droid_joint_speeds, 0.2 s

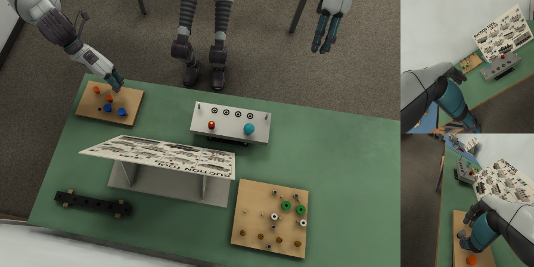R joints 122 71 -82 121 98 -58 -13, 637 -224 882, 0 0 -100, 49 87 0, 38, tips 22 28 154, 34 87 154, 9 87 155. L joints 36 81 47 132 91 -102 36, 481 444 1109, 0 0 -100, -100 0 0, 119, tips 21 14 152, 30 -130 154, 6 -130 154. Torso joints 276. Base. Camera 1112 233 1772, -35 -10 -93, -19 98 -3

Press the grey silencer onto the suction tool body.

[-0.04, -0.01, -0.02, -0.01, -0.04, 0.04, 0.00, 0.71, -0.001, 0.020, 0.000, 0.000, -0.011, 0.000, 0.000, -0.020, 0.000, 0.00, 0.00, 0.00, 0.00, 0.00, 0.00, 0.00, 0.00, 0.000, 0.000, 0.000, 0.000, 0.000, 0.000, 0.000, 0.000, 0.000, 0.000, 0.000, 0.000, 0.00]
